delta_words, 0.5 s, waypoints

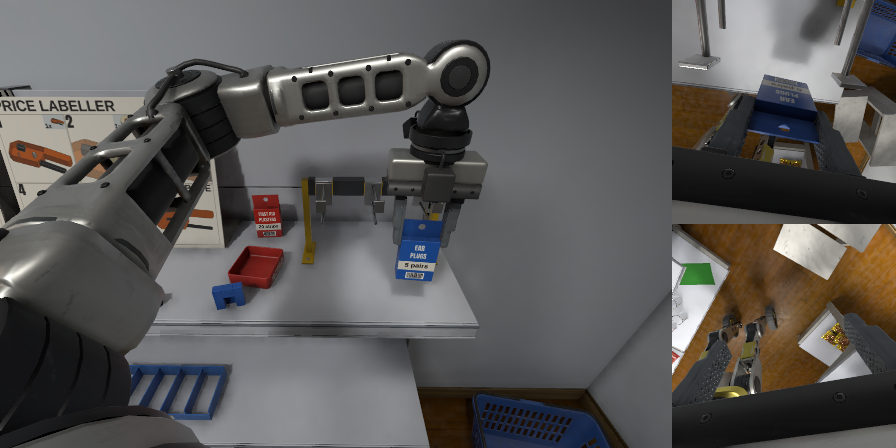R 518 134 -73, 0 100 0, 76 0 -65, 110. L 122 235 343, 0 100 0, 99 0 -11, 55. Base. Head 41 32. Camera 378, 0 53 85, 100 0 0

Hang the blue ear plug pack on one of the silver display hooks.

R right 0 tipaway 0 L right 37 down 31 away 37 tipaway 1 ccw 5 close 7 B500500500
